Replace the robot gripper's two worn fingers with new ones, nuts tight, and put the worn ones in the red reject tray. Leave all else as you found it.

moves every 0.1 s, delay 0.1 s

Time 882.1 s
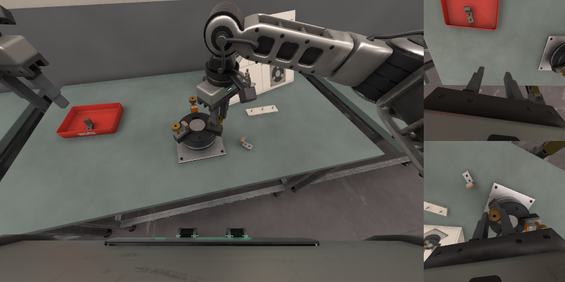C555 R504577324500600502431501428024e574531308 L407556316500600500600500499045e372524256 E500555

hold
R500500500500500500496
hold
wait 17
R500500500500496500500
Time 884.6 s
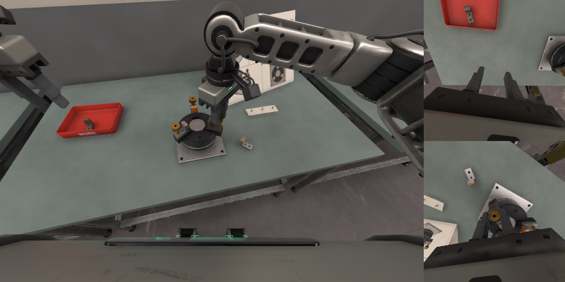C555 R504577324500600501442501418024e574531308 L407556316500600500600500499045e372524256 E500555

R500500500500484499500
R500500500500484499500
R500500500500485500500
R500500500500485500500
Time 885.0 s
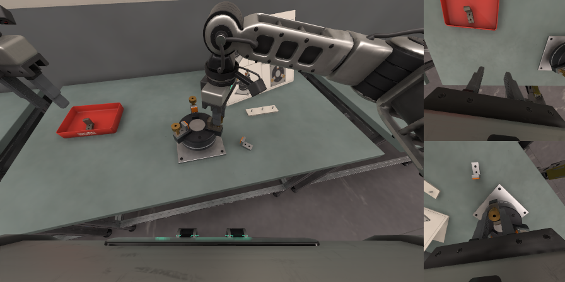C555 R504577324500600501466501406024e574531308 L407556316500600500600500499045e372524256 E500555

R500500500500485500500
R500500500500484500500
R500500500500484500500
R500500500500485500500
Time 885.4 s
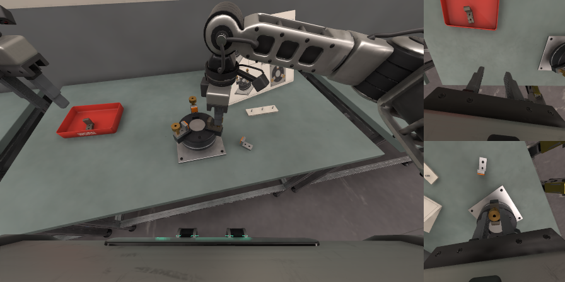C555 R504577324500600501486501401024e574531308 L407556316500600500600500499045e372524256 E500555

R500500500500485500500
R500500500500484500500
R500500500500484500500
R500500500500485499500
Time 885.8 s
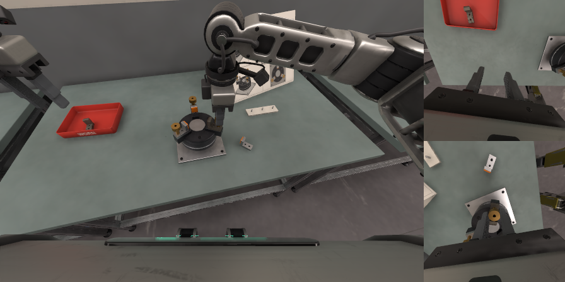C555 R504577324500600501512501401024e574531308 L407556316500600500600500499045e372524256 E500555

R500500500500485499500
R500500500500488500500
hold
R500500500500499500500
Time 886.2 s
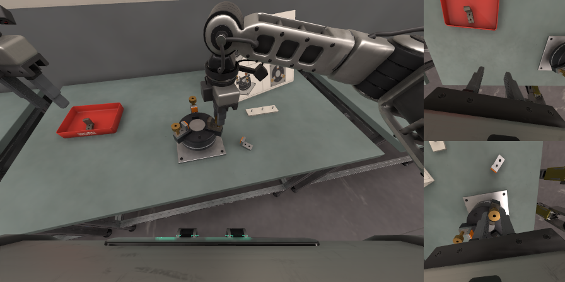C555 R504577324500600501528501404024e574531308 L407556316500600500600500499045e372524256 E500555

hold
hold
R500500500500492500500
R500500500500477500500
R500500500500466500500
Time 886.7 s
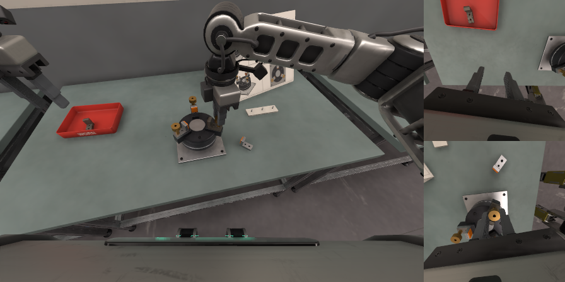C555 R504577324500600501536501407024e574531308 L407556316500600500600500499045e372524256 E500555

R500500500500463499500
R500500500500463499500
R500500500500462499500
R500500500500462500500
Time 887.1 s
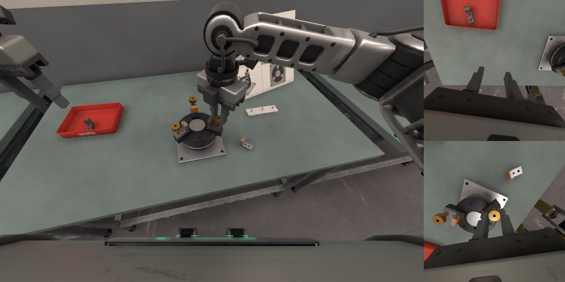C555 R504576324500600502580501439024e574530308 L407556316500600500600500499045e372524256 E500555

R500500500500463499500
R500500500500463499500
R500500500500462499500
R500500500500462499500
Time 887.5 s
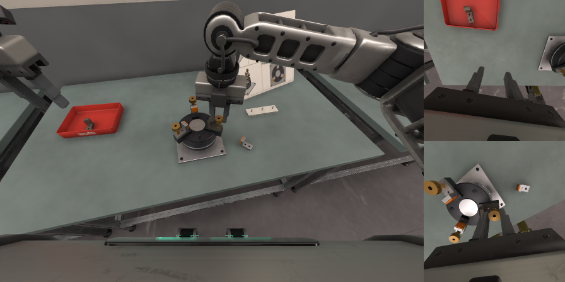C555 R504576324500600502600500491024e574530308 L407556316500600500600500499045e372524256 E500555

R500500500500463499500
R500500500500463499500
R500500500500462499500
R500500500500462499505
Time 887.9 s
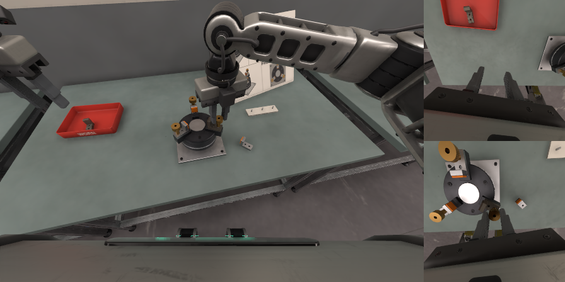C555 R504576324500600501586499551024e574529308 L407556316500600500600500499045e372524256 E500555

R500500500500471499500
R500500500500486499500
R500500500500496500500
hold
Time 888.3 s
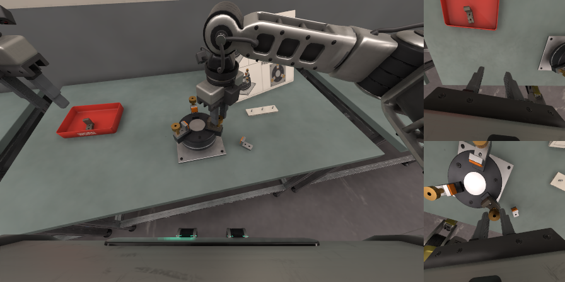C555 R504576324500600501569499572024e574529308 L407556316500600500600500499045e372524256 E500555

hold
hold
hold
hold
hold
R500499500
hold
hold
R500498499
R500500500
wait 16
R500500500500500500514
hold
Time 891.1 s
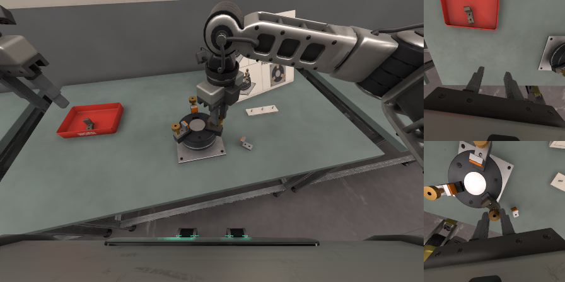C555 R504576324500600501569499572024e574529308 L407556316500600500600500499045e372524256 E500555

hold
hold
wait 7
R500500500500503500500
R500500500500514500500
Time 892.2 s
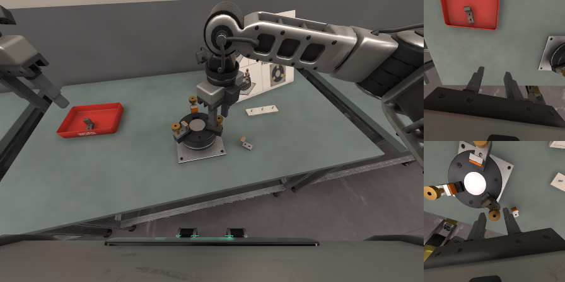C555 R504576324500600501569499572038e574529308 L407556316500600500600500499045e372524256 E500555

R500500500500525500500
R500500500500530501500
R500500500500531501500
R500500500500532500500
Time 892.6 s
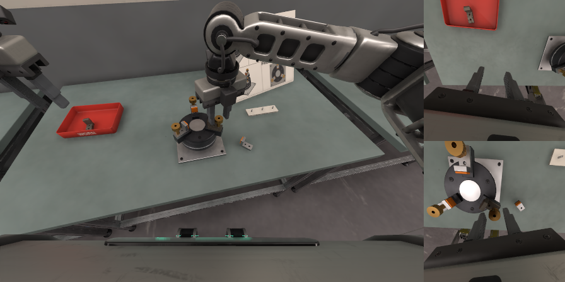C555 R504576324500600501593500537038e574530308 L407556316500600500600500499045e372524256 E500555

R500500500500532500500
R500500500500531500500
R501500500500531501500
R500500500500531501500
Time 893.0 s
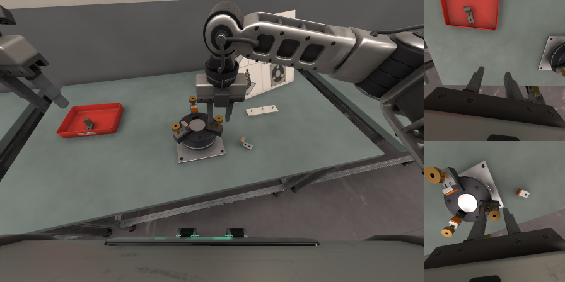C555 R504576324500600501600500497038e574530308 L407556316500600500600500499045e372524256 E500555

R500500500500531500500
R500500500500531500500
R500500500500531500500
R500500500500531500500
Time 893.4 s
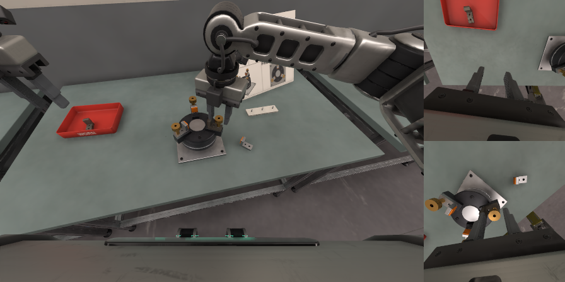C555 R504576324500600501588501452038e574530308 L407556316500600500600500499045e372524256 E500555

R500500500500531501500
R500500500500531501500
R500500500500531500500
R499500500500531500500
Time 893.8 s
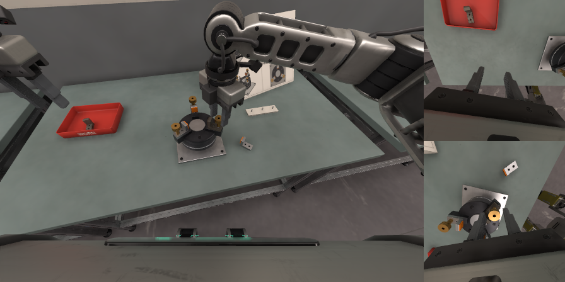C555 R504576324500600501557501418038e574530308 L407556316500600500600500499045e372524256 E500555

R499500500501531500500
R500500500501531501500
R500500500500531501500
R500500500500531500500
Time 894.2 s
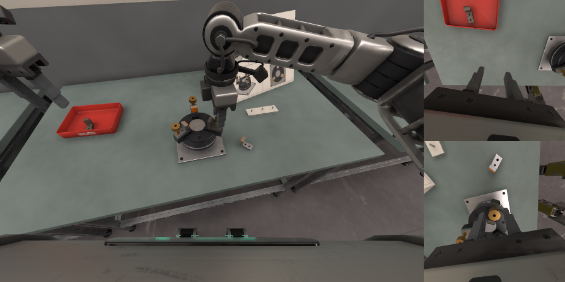C555 R504576324500600502514502401038e574531308 L407556316500600500600500499045e372524256 E500555

R500500499500531500500
R501500500500531501500
R501500500500531501500
R500500500500531500500
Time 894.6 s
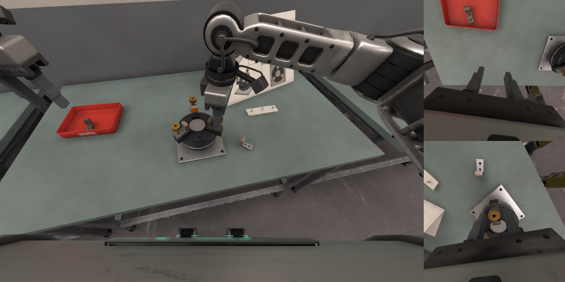C555 R504576324500600502469502405038e574531308 L407556316500600500600500499045e372524256 E500555

R499500499500531500500
R500500500500528500500
R500500500500517500500
hold
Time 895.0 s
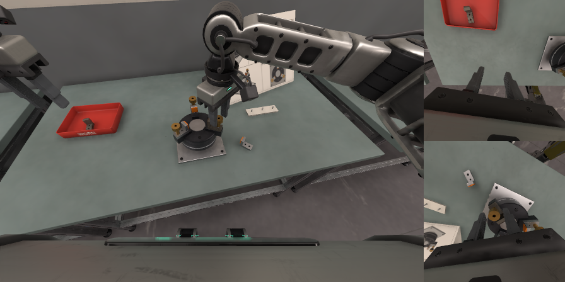C555 R504576324501600501431502427038e574532308 L407556316500600500600500499045e372524256 E500555

R500500500
hold
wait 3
R500500501500500500496
hold
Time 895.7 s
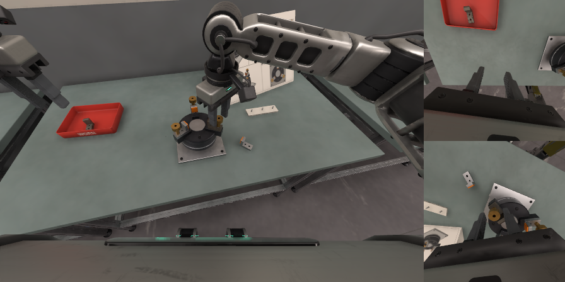C555 R504576324501600501431502428038e574532308 L407556316500600500600500499045e372524256 E500555

R500500500500500500496
hold
R500500500500500500496
hold
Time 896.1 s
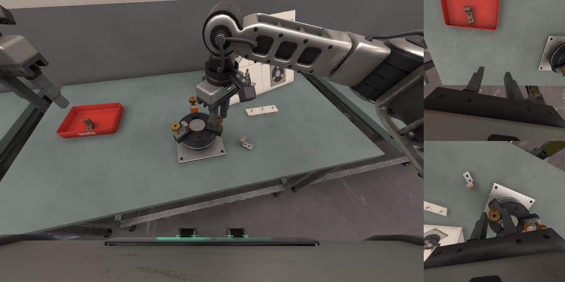C555 R504576324501600501431502428030e574532308 L407556316500600500600500499045e372524256 E500555

R500500500500500500496
hold
R500500500500500500496
hold
R500500500500500500496
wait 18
R500500500500496500500
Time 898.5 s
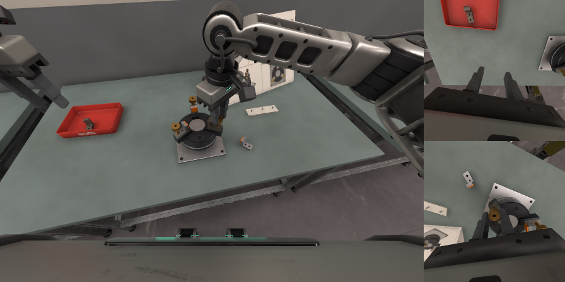C555 R504576324501600501431502428024e574532308 L407556316500600500600500499045e372524256 E500555

R500500500500482500500
R500500500500468500500
R500500500500461500500
R501500500500460499500
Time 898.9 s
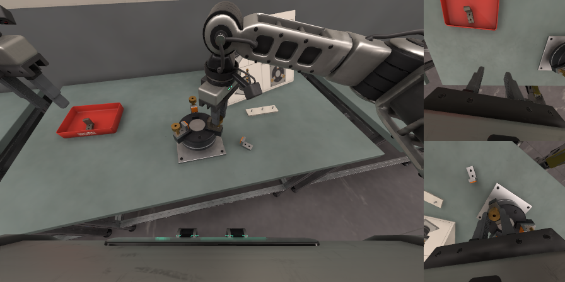C555 R504576324500600502451502413024e574531308 L407556316500600500600500499045e372524256 E500555

R501500500500460499500
R500500500500460499500
R500500500500460499500
R500500500500460499500
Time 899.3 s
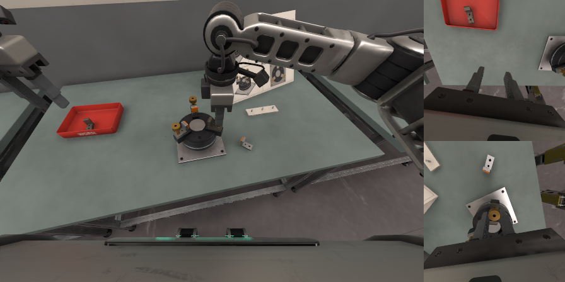C555 R504576324500600502509502400024e574531308 L407556316500600500600500499045e372524256 E500555

R500500500500459500500
R501500500499459500500
R501500500500460499500
R501500500500460499500
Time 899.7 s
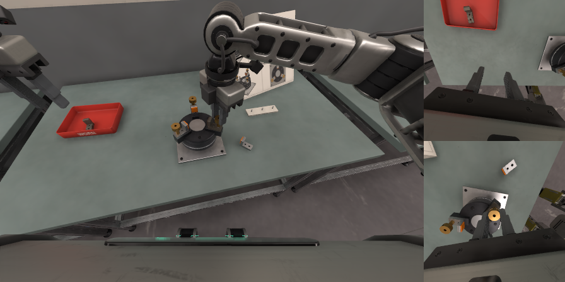C555 R504576324500600502564501423024e574530308 L407556316500600500600500499045e372524256 E500555

R500500500500460499500
R500500500500460499500
R500500500500460499500
R500500500500460499500
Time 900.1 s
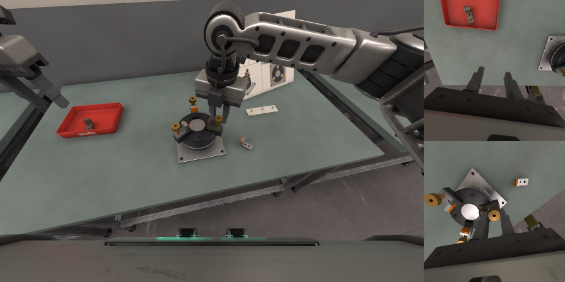C555 R504576324500600502596501472024e574530308 L407556316500600500600500499045e372524256 E500555

R500500500500460499505
R500500500500460499500
R500500500500459499500
R500500500500459499500
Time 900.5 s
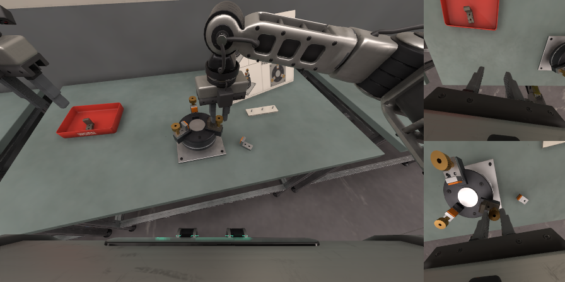C555 R504576324500600501595500530024e574530308 L407556316500600500600500499045e372524256 E500555

R500500500500464499500
R500500500500478499500
hold
hold
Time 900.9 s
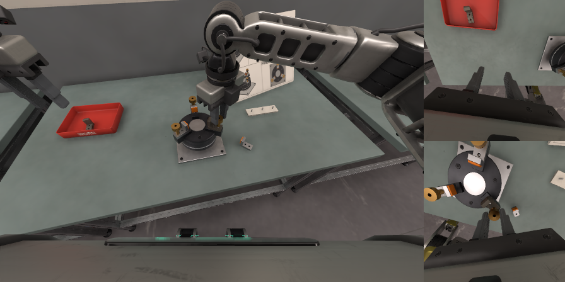C555 R504576324500600501570499572024e574529308 L407556316500600500600500499045e372524256 E500555

R500500500500500500500
hold
hold
R500499500
hold
R500498500
hold
R500500500
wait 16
R500500500500500500514
hold
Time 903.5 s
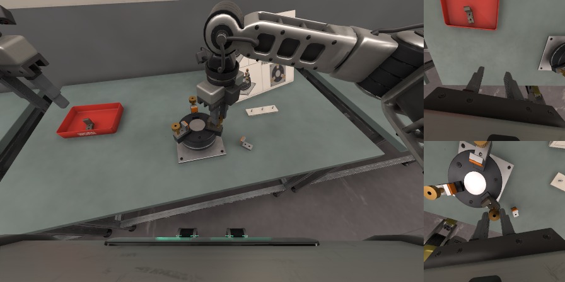C555 R504576324500600501569499572025e574529308 L407556316500600500600500499045e372524256 E500555

hold
hold
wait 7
R500500500500506500500
R500500500500518500500
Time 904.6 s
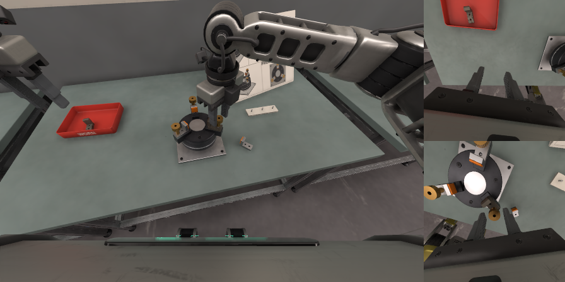C555 R504576324500600501570499572038e574529308 L407556316500600500600500499045e372524256 E500555

R500500500500527500500
R500500500500531501500
R500500500500531501500
R500500500500531500500
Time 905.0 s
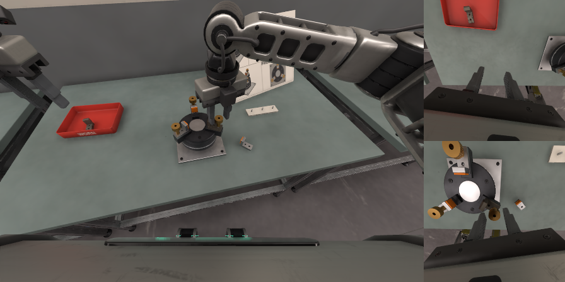C555 R504576324500600501594500534038e574530308 L407556316500600500600500499045e372524256 E500555

R500500500500531500500
R500500500500531500500
R500500500500531501500
R500500500500531501500
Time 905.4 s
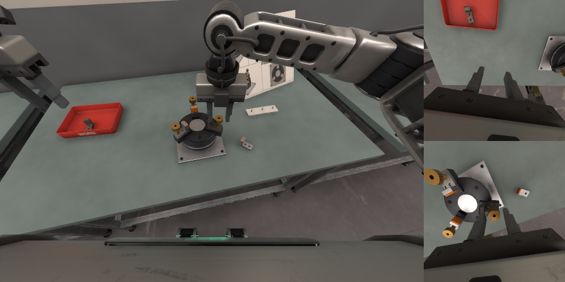C555 R504576324500600501600500494038e574530308 L407556316500600500600500499045e372524256 E500555

R500500500500531500500
R500500500500531500500
R500500500500531500500
R501500500500531501500
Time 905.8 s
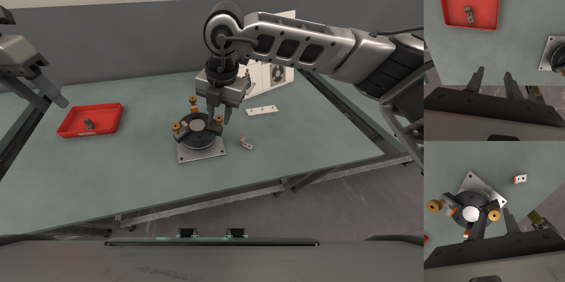C555 R504576324500600501587501450038e574530308 L407556316500600500600500499045e372524256 E500555

R500500500500531501500
R500500500500532500500
R500500500500531500500
R500500501501531500500
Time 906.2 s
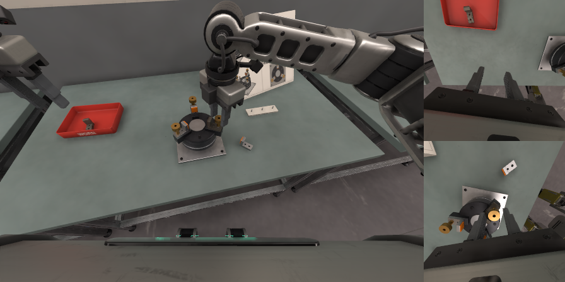C555 R504576324500600501554501416038e574530308 L407556316500600500600500499045e372524256 E500555

R500500500500531500500
R499500500500531501500
R499500500500531501500
R500500500500531500500
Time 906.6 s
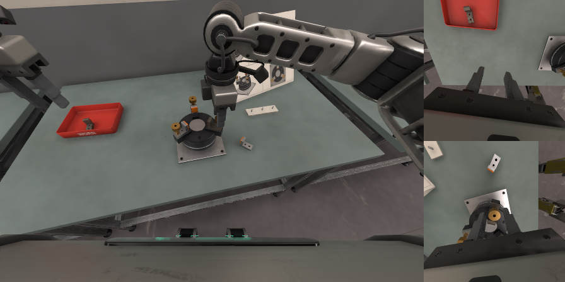C555 R504576324500600502511502401038e574531308 L407556316500600500600500499045e372524256 E500555

R500500500500531500500
R500500500500531500500
R500500500500531500500
R500500500500531501500
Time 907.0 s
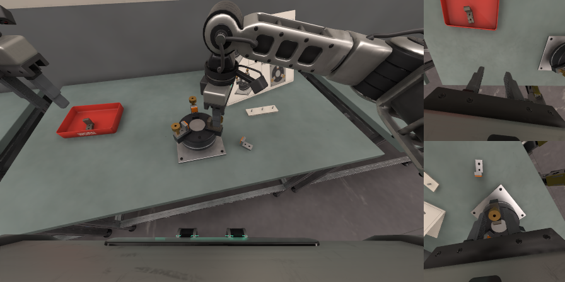C555 R504576324501600501466501406038e574531308 L407556316500600500600500499045e372524256 E500555

R500500500501531501500
R500500500500525500500
R500500500500513500500
R500500500500504500500
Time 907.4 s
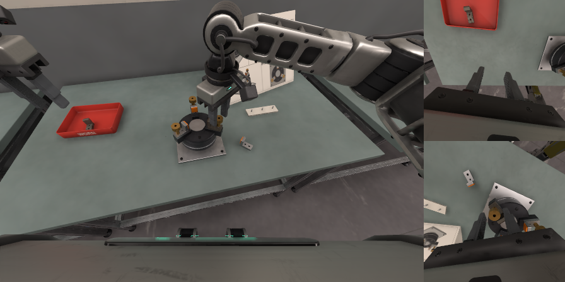C555 R504576324500600501432501427038e574532308 L407556316500600500600500499045e372524256 E500555

hold
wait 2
R500500499
hold
hold
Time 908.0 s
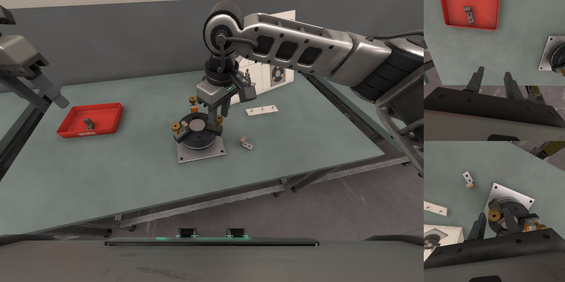C555 R504576324500600502431501428038e574532308 L407556316500600500600500499045e372524256 E500555

hold
R500500500500500500496
hold
R500500500500500500496
hold
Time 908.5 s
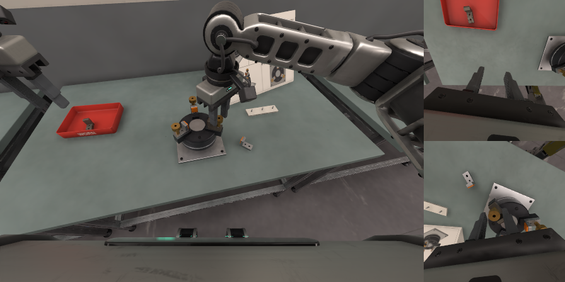C555 R504576324500600502431501428034e574532308 L407556316500600500600500499045e372524256 E500555

R500500500500500500496
hold
R500500500500500500496
hold
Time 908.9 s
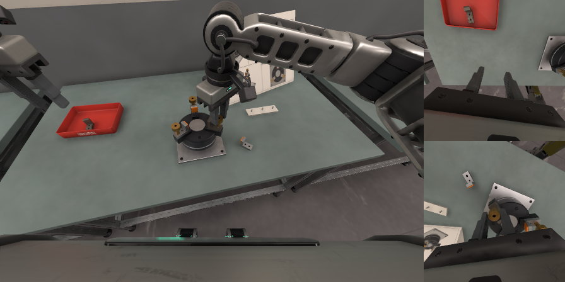C555 R504576324500600502431501428026e574532308 L407556316500600500600500499045e372524256 E500555

R500500500500500500496
hold
R500500500500500500496
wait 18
R500500500500492500500
R500500500500477500500
R500500500500465500500
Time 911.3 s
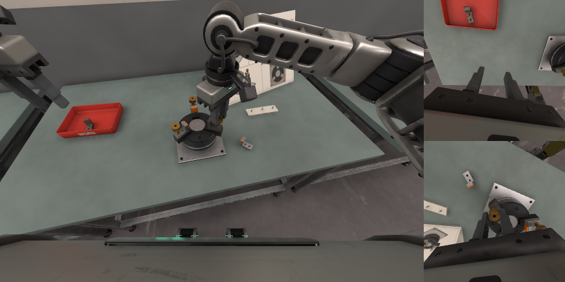C555 R504576324500600502434502425024e574532308 L407556316500600500600500499045e372524256 E500555

R500500500500460499500
R500500500500460499500
R500500500500460499500
R500500500500460500500
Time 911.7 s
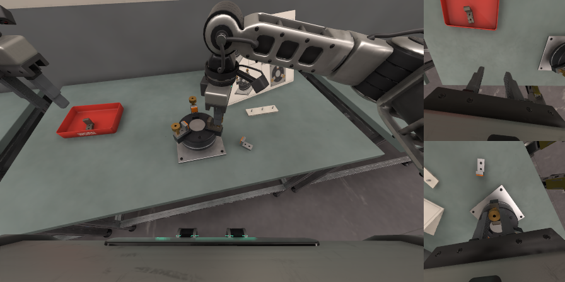C555 R504576324500600502484502401024e574531308 L407556316500600500600500499045e372524256 E500555

R500500500500460500500
R500500500500460499500
R500500500500460499500
R500500500500460499500
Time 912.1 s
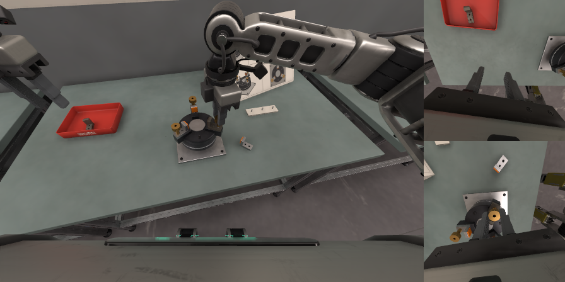C555 R504576324500600502549502413024e574530308 L407556316500600500600500499045e372524256 E500555

R500500500500460500500
R500500500499459500500
R500500500500459499500
R500500500500460499500
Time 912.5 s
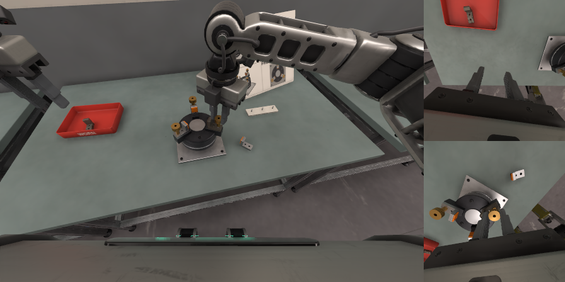C555 R504576324499600501586501449024e574530308 L407556316500600500600500499045e372524256 E500555

R500500500500460499500
R500500500500460499500
R500500500500460499500
R500500500500460500500
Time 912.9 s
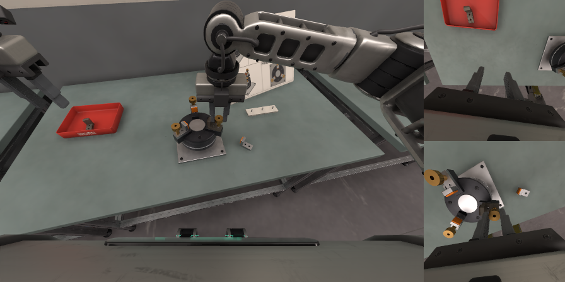C555 R504576324500600501600500506024e574530308 L407556316500600500600500499045e372524256 E500555

R500500500500460500500
R500500500500460499500
R500500500500467499500
R500500500500483500500
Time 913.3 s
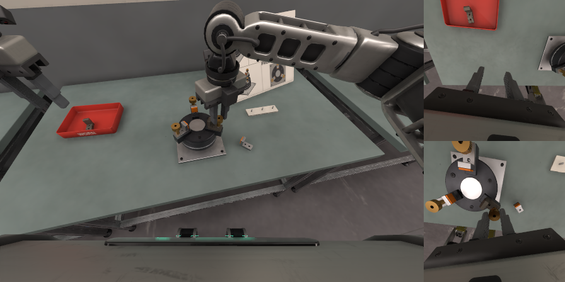C555 R504576324500600501575499566024e574529308 L407556316500600500600500499045e372524256 E500555

hold
R500500500500500500500
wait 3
R500499500
hold
hold
R500499500
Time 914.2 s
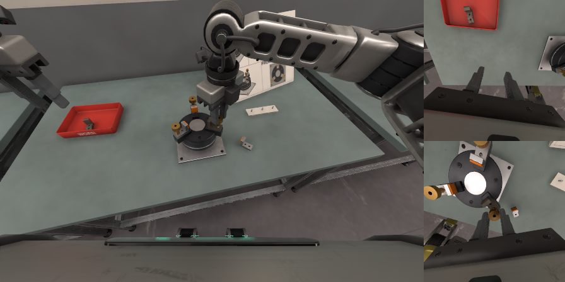C555 R504576324500600501569499572024e574529308 L407556316500600500600500499045e372524256 E500555

R500498500
hold
R500499500
R500499500
R500498500
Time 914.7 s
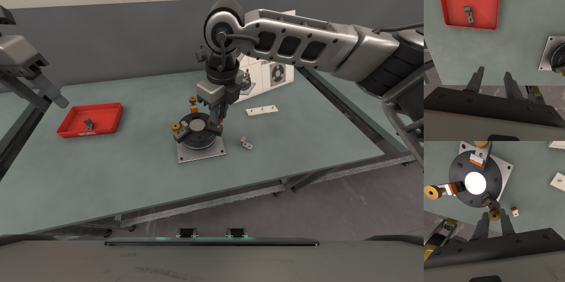C555 R504576324500600501569499572024e574529308 L407556316500600500600500499045e372524256 E500555

hold
hold
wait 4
R500496500500500500504
R500493500
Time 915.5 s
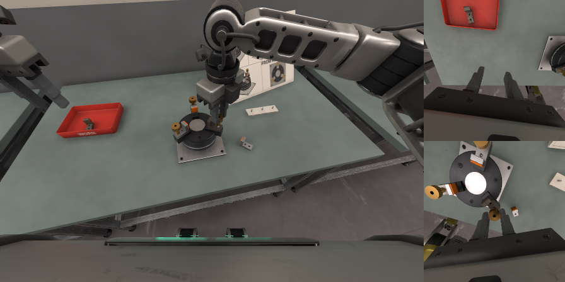C555 R504575324500600501569499572024e574529308 L407556316500600500600500499045e372524256 E500555

R500491500
R500492500
R500492500
R501493500
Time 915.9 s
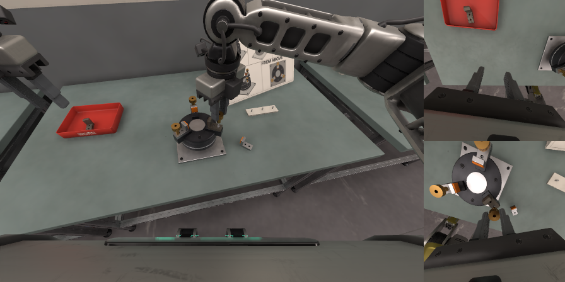C555 R504572324500600501569499572024e574527308 L407556316500600500600500499045e372524256 E500555

R501495500
hold
hold
hold
